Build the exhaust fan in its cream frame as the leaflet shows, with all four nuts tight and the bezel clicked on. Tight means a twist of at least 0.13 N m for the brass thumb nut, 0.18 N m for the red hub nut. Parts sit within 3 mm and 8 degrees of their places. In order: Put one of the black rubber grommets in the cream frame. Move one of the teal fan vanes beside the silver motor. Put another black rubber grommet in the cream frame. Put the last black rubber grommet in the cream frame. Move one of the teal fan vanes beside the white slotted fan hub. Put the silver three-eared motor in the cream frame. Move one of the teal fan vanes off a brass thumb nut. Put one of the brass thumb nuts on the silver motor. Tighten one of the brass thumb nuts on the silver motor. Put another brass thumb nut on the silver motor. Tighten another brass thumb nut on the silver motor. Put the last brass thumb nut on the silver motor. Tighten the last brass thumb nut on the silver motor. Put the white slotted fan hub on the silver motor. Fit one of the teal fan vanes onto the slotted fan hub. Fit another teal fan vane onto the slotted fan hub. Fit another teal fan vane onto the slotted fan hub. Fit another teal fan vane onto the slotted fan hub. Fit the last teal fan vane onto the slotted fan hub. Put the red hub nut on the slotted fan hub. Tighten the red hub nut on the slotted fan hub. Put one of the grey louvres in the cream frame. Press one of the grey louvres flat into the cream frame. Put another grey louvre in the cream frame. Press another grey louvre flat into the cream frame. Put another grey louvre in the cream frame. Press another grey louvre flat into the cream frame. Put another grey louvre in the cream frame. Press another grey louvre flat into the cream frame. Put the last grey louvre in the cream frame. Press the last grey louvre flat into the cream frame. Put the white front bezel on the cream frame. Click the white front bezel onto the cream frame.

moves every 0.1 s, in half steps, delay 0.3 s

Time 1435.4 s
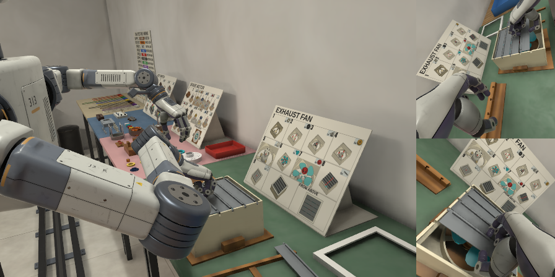C518 R485614470506600499589495544017t517525607i517569608m506545564r490543556l478542551e481575379 L464590545500600500413500549042t515481624i523424625m506425625r490460566l479461559e363535563

Rt500497500i500504500m500499503r500499502l500499501
Rm500499505r500498504l501498505
Rm500500506r500499503l500499503
Rm500500506r500497504l501498503
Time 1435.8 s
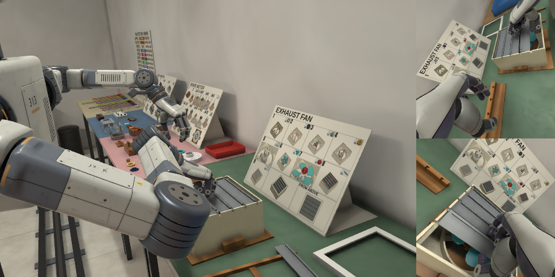C518 R485614470506600499589495544024t516520607i516573608m506545564r490543557l478542551e481575379 L464590545500600500413500549042t515481624i523424625m506425625r490460566l479461559e363535563

Rm500499505r500499505l501498503
R500498500m500499504
R500494500r500501504
R500490500r500500502l500500501
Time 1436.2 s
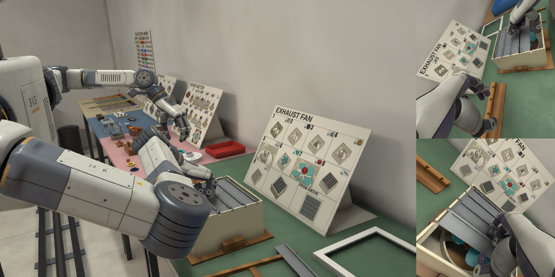C518 R485614470506600499589495544025t517519607i517574608m506544571r490540561l478539555e481575379 L464590545500600500413500549042t515481624i523424625m506425625r490460566l479461559e363535563

R500486500r500500501l500500501
R493484498499500502500
R482482492496502509500l500501501
R472488489496504516500e501496504
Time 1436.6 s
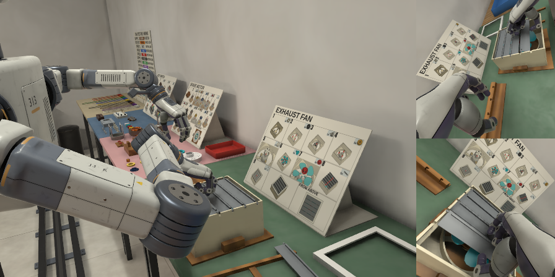C518 R485613470506600500589495544025t517519607i517574608m506543574r490540566l479538558e482574379 L464590545500600500413500549042t515481624i523424625m506425625r490460566l479461559e363535563

R470496487497506519500
R475506490498504517500
R486514493
R498514499
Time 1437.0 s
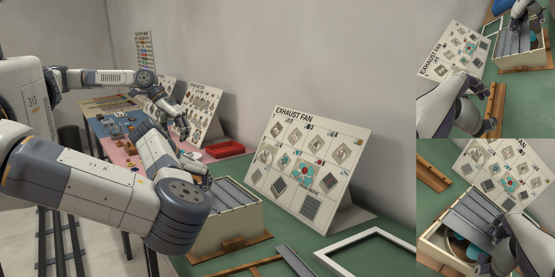C518 R481610469499600498590502543025t517519607i517574608m506543574r490540566l478539559e482574379 L464590545500600500413500549042t515481624i523424625m506425625r490460566l479461559e363535563

R505512503
R507506504
R507506504
R509508504
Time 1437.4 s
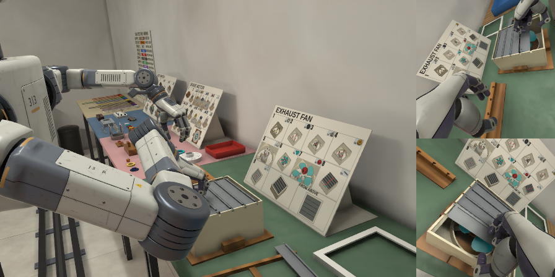C518 R479612468493600497591508542025t517519607i517574608m506543574r490540566l478539559e481575379 L464590545500600500413500549042t515481624i523424625m506425625r490460566l479461559e363535563

R509510504498500501500i499501500
R509510504
R507510502
R507510502i499503502
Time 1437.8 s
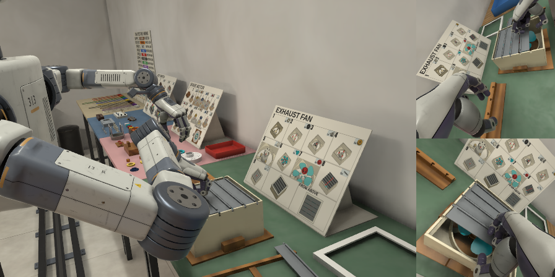C518 R480613469493600498591507542024t517519607i517572607m506543574r490540566l478539559e481575379 L464590545500600500413500549042t515481624i523424625m506425625r490460566l479461559e363535563

R507504502i500501501
R507498502i500500501
R504496501
R502490501
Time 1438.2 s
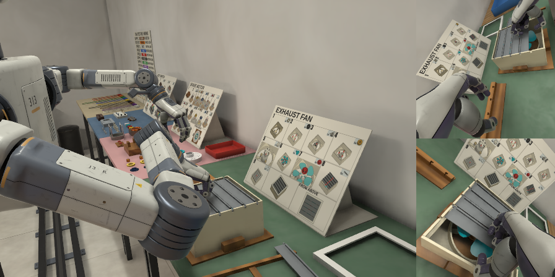C518 R481614469493600497591508542024t517520607i516574607m506543574r490540566l478539559e481575379 L464590545500600500413500549042t515481624i523424625m506425625r490460566l479461559e363535563

R498482501
R498472499
R498466499
R498472501i500500499
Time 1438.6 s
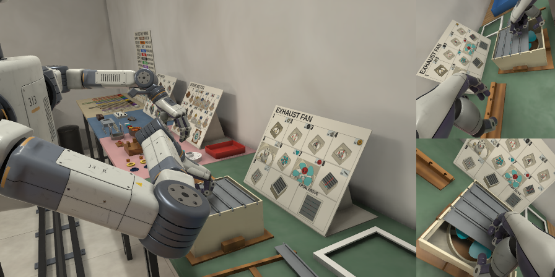C518 R482613469493600497591508542024t517520607i516574608m506543574r490540566l478539559e481575380 L464590545500600500413500549042t515481624i523424625m506425625r490460566l479461559e363535563

R498484501
R500496500
hold
hold
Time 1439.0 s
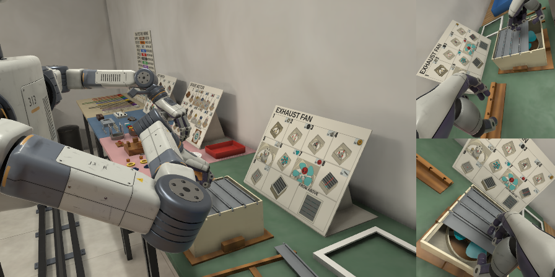C518 R481607469493600497591508542024t517520607i516574608m506543574r490540566l478539559e482573381 L464590545500600500413500549042t515481624i523424625m506425625r490460566l479461559e363535563

R524498481502502499500t499502499i500499500
R548496463501504498500t500505499i501496500m500500498r500500498l501500499e511488454
R576496443501504496500t500502499i500499500m500501500r500501500l501500500e513482431
R588500434503504495500t500503499i500497499m500500499r500500499l500500499e510482421
R597504427503504495500t500499500i500500501m500500501r500500501l500500501
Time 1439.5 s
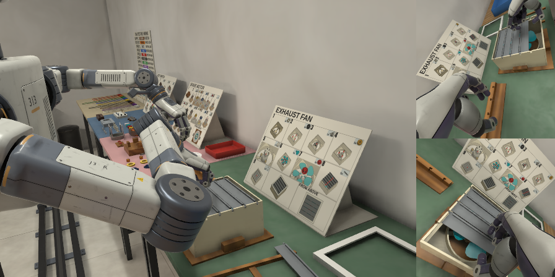C518 R483607469493600497591508541024t517520607i516574607m506543574r490540566l478539559e482573380 L464590546500600500413500549042t515481624i523424625m506425625r490460566l479461559e363535563

R597510427503504495500i500500501
R597518429503504495500
R597528427503506495500
R592538431503506495500
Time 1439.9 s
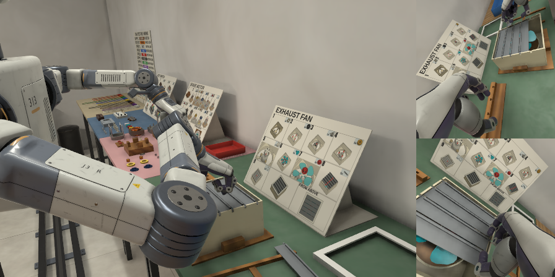C518 R499607456496600498592504539019t517523606i517571607m506544573r490540565l479539559e484569365 L464590545500600500413500549042t515481624i523424625m506425625r490460566l479461559e363535563

R590544433503504495500e486498446
R588554434501504496500e487498456
R586560434500504494500
R581564440502504493500
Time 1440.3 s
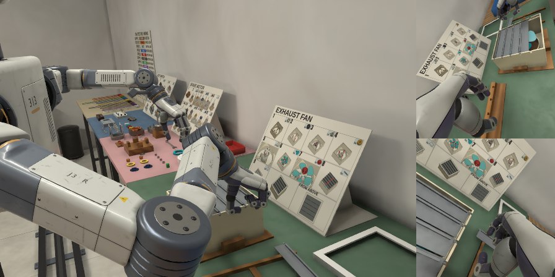C518 R518612443499600500593501536021t517522606i517572608m506544574r490540566l479539560e482569351 L464590545500600500413500549042t515481624i523424625m506425625r490460566l479461559e363535563

R574562444503504495500
R553558459
R529550478501502498500
R509532494
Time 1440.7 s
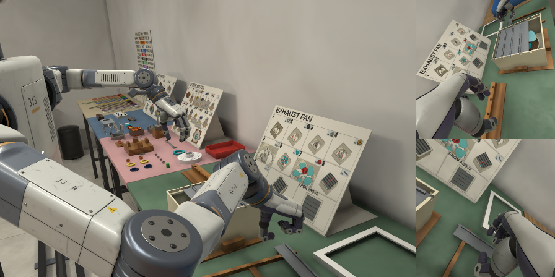C518 R535623430502600501594498534021t517522606i517572608m506544574r490540566l479539560e480570344 L464590545500600500413500549042t515481624i523424625m506425625r490460566l479461559e363535563

hold
hold
R500500500
hold
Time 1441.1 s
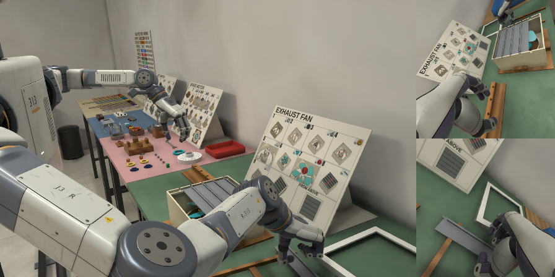C518 R542633425503600502595496532021t517522606i517572608m506544574r490540566l479539560e478573343 L464590545500600500413500549042t515481624i523424625m506425625r490460566l479461559e363535563

R501508502
R501522504498500501500
R501532504
R501528504
R498520501499500498500
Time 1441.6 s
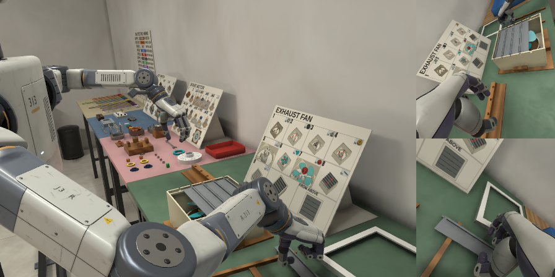C518 R543633424504600502595496532021t517522606i517572608m506544574r490540566l479539560e478573343 L464590545500600500413500549042t515481624i523424625m506425625r490460566l479461559e363535563

R493510498
R488506495e498498492
R486502495
R489502497
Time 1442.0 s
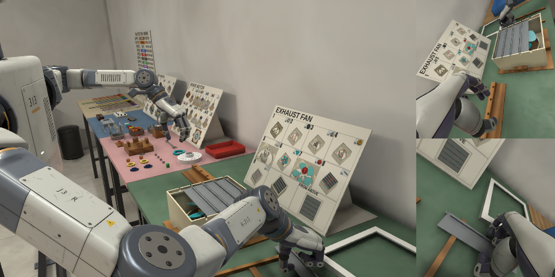C518 R543638425504600501595496532021t517522606i517572608m506544574r490540566l479539560e477575345 L464590545500600500413500549042t515481624i523424625m506425625r490460566l479461559e363535563

hold
hold
hold
Rt501504501i501495500
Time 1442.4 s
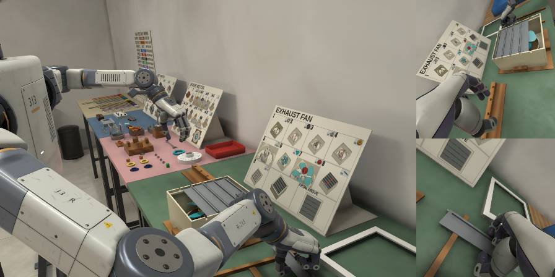C518 R540639424504600501595496532021t517522606i517572608m506544574r490540566l479539560e476575343 L464590545500600500413500549042t515481624i523424625m506425625r490460566l479461559e363535563

hold
Rt500504500i500495500
Rt500500499i500499499
Rt500502498i501497498m500500498r500500498l500500498
Ri501497498m500500497r500500497
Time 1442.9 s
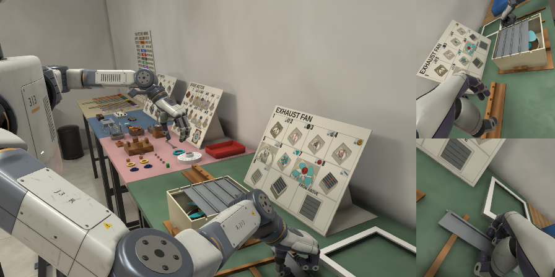C518 R540639424504600501595496532017t517524607i517569608m506544574r490540566l479539560e476575343 L464590545500600500413500549042t515481624i523424625m506425625r490460566l479461559e363535563

Rt500504499i500496499m500500497l501500497
Rm500500497r500500497
Rm500500497r500500497l501501498
Rm500500497l500500498
hold
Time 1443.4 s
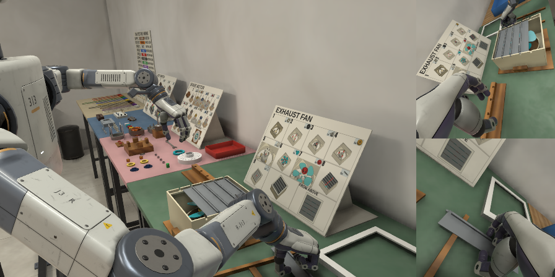C518 R540639424504600501595496532017t517525606i517569608m506544571r490540563l479539557e476575343 L464590545500600500413500549042t515481624i523424625m506425625r490460566l479461559e363535563

R500500500i501495498m500500497r500501498l500501498
R500492500
R500478500
R502456499r500501499
R500434500
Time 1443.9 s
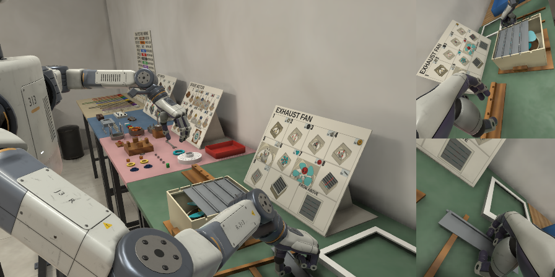C518 R540639424504600501595496532017t517525606i517569608m506544567r490540560l479540554e476575343 L464590545500600500413500549042t515481624i523424625m506425625r490460566l479461559e363535563

R495410505t500504499i501495498m500501498r499501498l500501498
R487394512e520456489
R469392523e519458495
R447406536501498502500m500501499r500501498l500500499e517466504
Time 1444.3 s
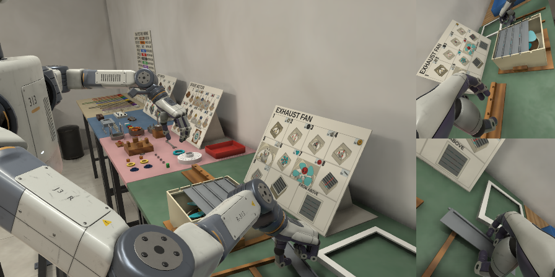C518 R540632424504600501595496532016t517525606i517568608m506544566r490541559l479541553e477573342 L464590545500600500413500549042t515481624i523424625m506425625r490460566l479461559e363535563

R427426552501496502500
R414446559498494501500
R405462566
R404470566500496500500
